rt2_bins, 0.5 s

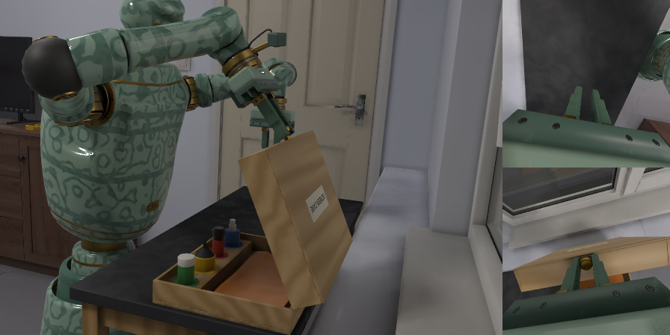R 593 -272 297, 62 0 -79, 1 -100 1, 22. L 444 127 182, 0 -2 -100, -100 0 0, 18. Base. Camera 822 -1076 394, -33 92 -19, 94 35 5

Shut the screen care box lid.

0 48 128 83 128 163 129 216 128 128 128 128 128 128 213 128 128 128
